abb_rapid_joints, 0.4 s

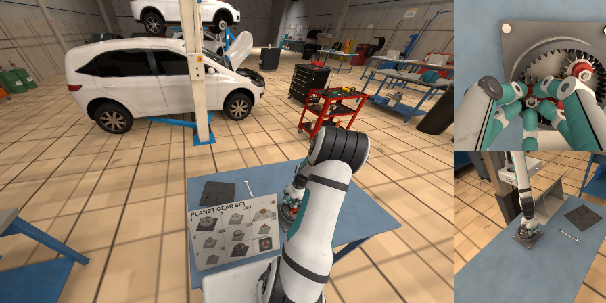R joints 40 35 112 0 34 -167, 439 -311 92, 0 0 -100, -60 80 0, 21, tips 0 -19 147, 18 -6 146, 9 15 146, -11 15 146, -18 -6 147. Torso joints 805. Base. Camera 25 166 883, 76 -18 -63, -23 -97 0
MoveAbsJ [39.5,34.9,111.6,0.3,33.6,-166.5], vmax, fine, tool0;
g_MoveTo 21.1;
Set_thumb [0.0,-19.0,146.7];
Set_index [18.4,-6.0,146.4];
Set_middle [9.5,15.1,145.7];
Set_ring [-11.2,15.1,146.5];
Set_little [-18.0,-5.6,146.6];
Set_torso [805.1];
Set_base [0.0,0.0,0.0];

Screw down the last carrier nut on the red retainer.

MoveAbsJ [39.5,35.1,111.5,0.4,33.4,-166.7], vmax, fine, tool0;
g_MoveTo 11.4;
Set_thumb [0.0,-12.8,146.7];
Set_index [13.4,-4.4,146.5];
Set_middle [8.6,12.0,146.7];
Set_ring [-8.2,11.0,146.5];
Set_little [-13.0,-4.6,146.6];
Set_base [-0.1,0.0,0.0];
